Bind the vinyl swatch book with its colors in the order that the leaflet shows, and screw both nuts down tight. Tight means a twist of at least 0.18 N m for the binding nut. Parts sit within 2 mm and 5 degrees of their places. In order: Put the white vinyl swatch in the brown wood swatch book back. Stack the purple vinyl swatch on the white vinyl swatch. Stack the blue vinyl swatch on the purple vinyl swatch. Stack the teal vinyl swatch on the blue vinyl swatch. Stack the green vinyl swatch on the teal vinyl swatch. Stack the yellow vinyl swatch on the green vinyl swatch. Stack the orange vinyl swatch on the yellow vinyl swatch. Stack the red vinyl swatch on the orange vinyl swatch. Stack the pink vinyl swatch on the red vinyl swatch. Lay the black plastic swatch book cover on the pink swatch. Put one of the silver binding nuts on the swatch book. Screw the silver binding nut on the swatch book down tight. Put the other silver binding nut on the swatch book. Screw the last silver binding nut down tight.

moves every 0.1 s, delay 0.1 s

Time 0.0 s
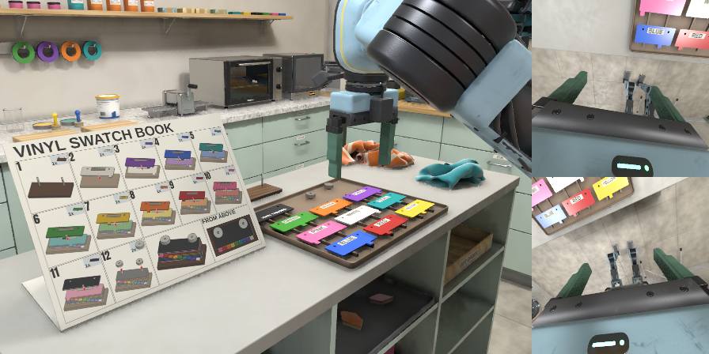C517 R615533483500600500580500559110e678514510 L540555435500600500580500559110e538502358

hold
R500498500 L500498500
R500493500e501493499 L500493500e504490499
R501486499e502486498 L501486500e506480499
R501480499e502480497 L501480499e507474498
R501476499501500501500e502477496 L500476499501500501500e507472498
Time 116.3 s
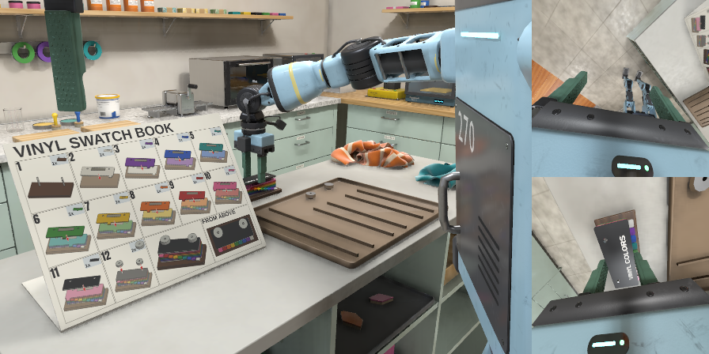C517 R493597549500600500569500427047e557517515 L458514327500600500519500598110e520453280

R500505500
R500505500
hold
R500504500500500500500
hold
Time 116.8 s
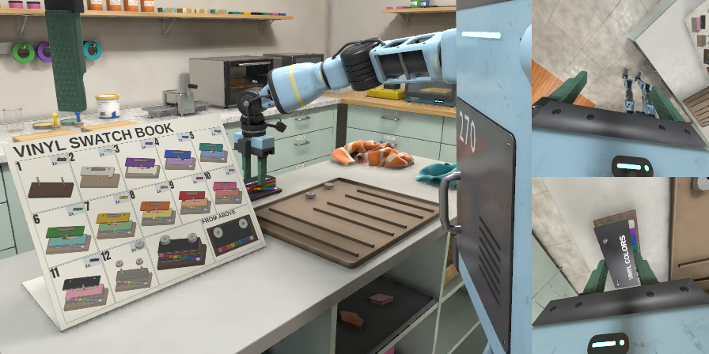C517 R493598549500600501569501427047e557517515 L458514327500600500519500598110e520453280

hold
R500504500499500500514
R500504500499500500513
hold
hold
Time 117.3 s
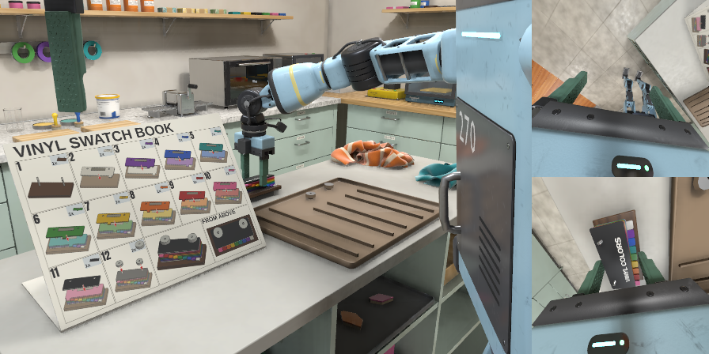C517 R493598549499600500569501427060e557517515 L458514327500600500519500598110e520453280

hold
hold
hold
R500502500
R500500500
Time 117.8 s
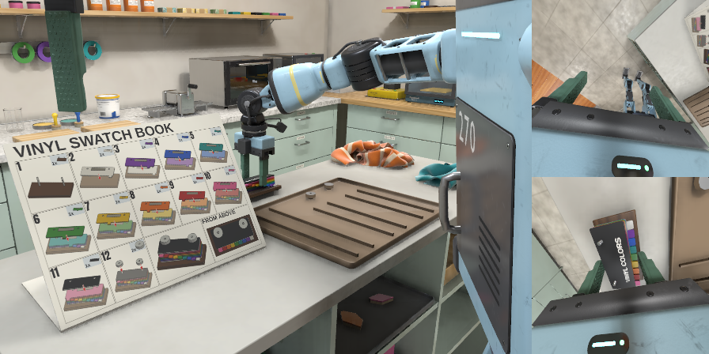C517 R493598549499600500569501427060e557517515 L458514327500600500519500598110e520453280

R500496500
R501490499
R504483498
R508481497500501499500
R508488497500506500500
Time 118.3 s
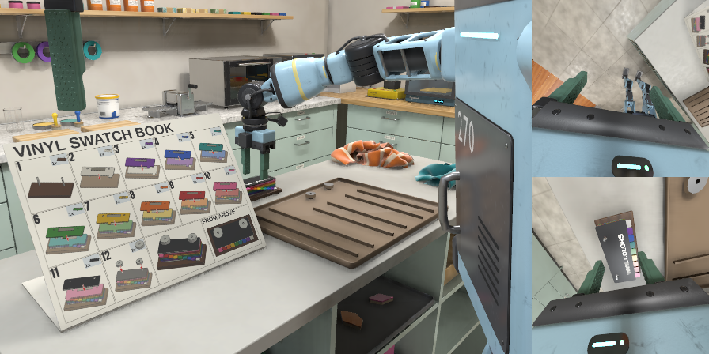C517 R494592549500600500568500427060e561514517 L458514327499600500519500598110e520453280

R507497497500512500500
R508500497500516500500
R510501497500517500500
R513502497500518500500
R514503495499518500500
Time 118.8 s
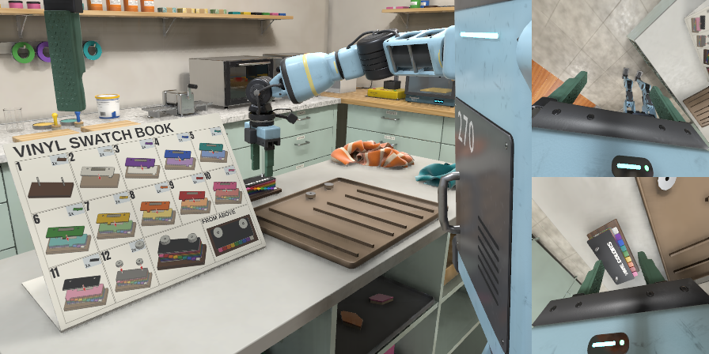C517 R499591547500600501544501410060e568512520 L458514327500600500519500598110e520453280

R515503495499518500500
R515502496500517499500e514495504
R515501496500517499500
R515501495500518500500
R515502495500518500500
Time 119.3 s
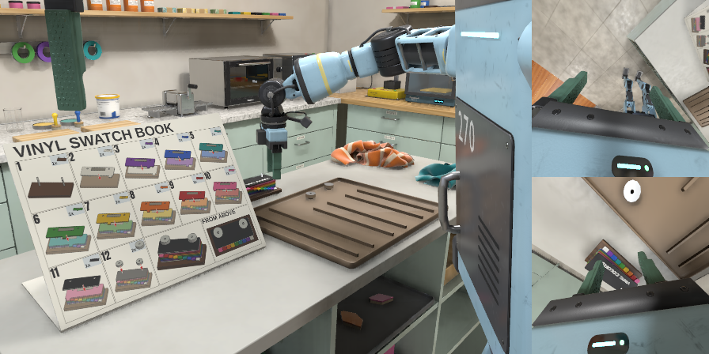C517 R508592544500600500512500401060e577510523 L458514327500600500519500598110e520453280

R513501495500517500500
R514501496500517500500
R516502496500518500500
R516503496500518500500
R515503495499518500500
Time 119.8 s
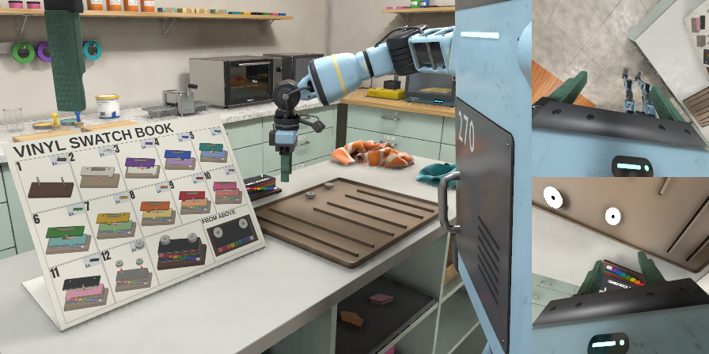C517 R516593542500600501478500403060e586510524 L458514327500600500519500598110e520453280

R515502495499518500500
R515502496500517500500
R514502496500517499500
R513502495500518499500
R511502496500518500500
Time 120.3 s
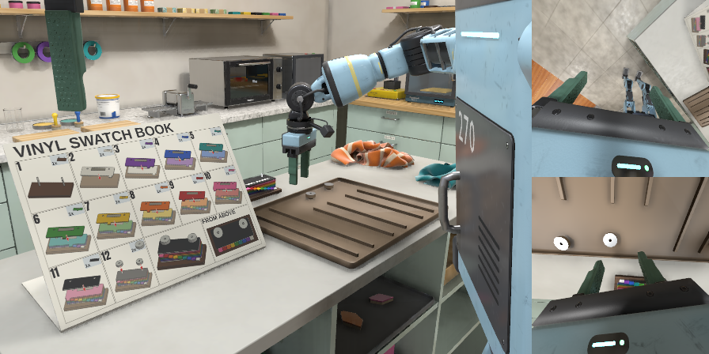C517 R524594539501600500446500416060e594510525 L458514327500600500519500598110e520453280

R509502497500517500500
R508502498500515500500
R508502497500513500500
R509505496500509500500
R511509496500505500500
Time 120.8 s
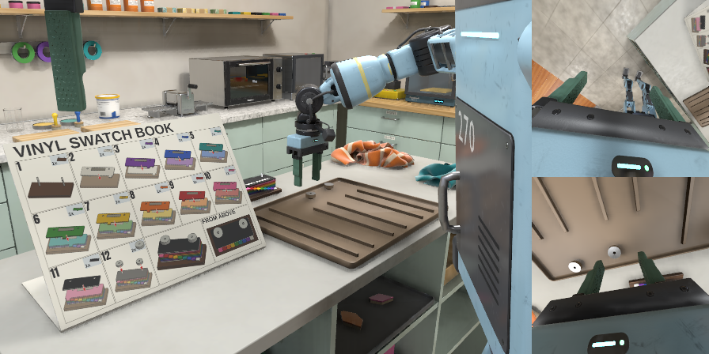C517 R529596538500600500426500433060e599511525 L458514327500600500519500598110e520453280

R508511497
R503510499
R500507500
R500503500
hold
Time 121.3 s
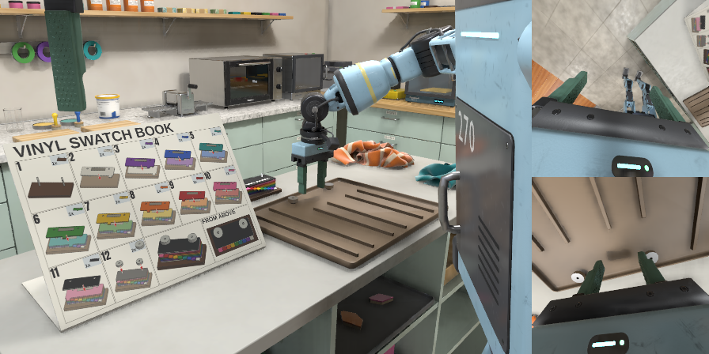C517 R531600537500600500425500434060e599511525 L458514327500600500519500598110e520453280

hold
R494500497500500500482
R488500495
R482500493
R479499492
R480499491e481497499
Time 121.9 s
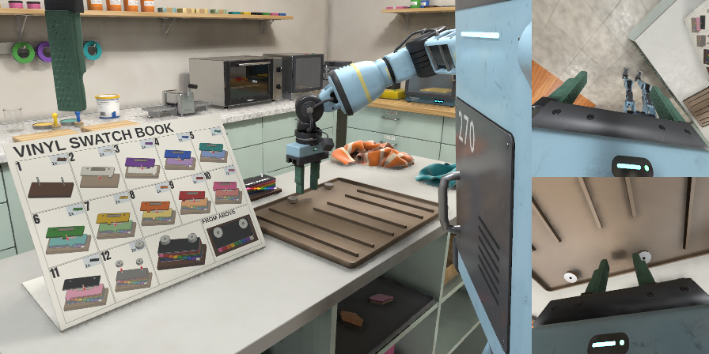C517 R525600534500600500425500434042e593512525 L458514327500600500519500598110e520453280

R483500492
R486500495
R492502496
R495500499
hold
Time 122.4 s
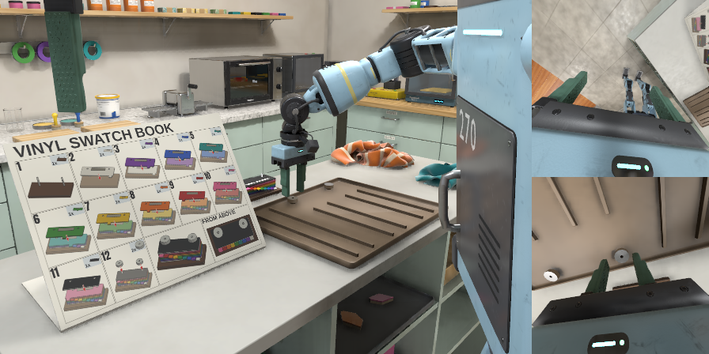C517 R517600531500600500425500434042e586511524 L458514327500600500519500598110e520452281

hold
hold
R499505498500501500496
R499510497500502500500
R500512498
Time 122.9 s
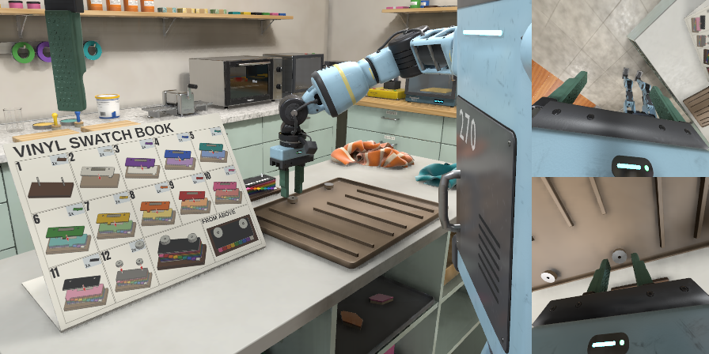C517 R517602531500600500424500435038e585512524 L458514327500600500519500598110e520452281

R501510500
R501506500
hold
R500500500
hold
R500500500500500500462
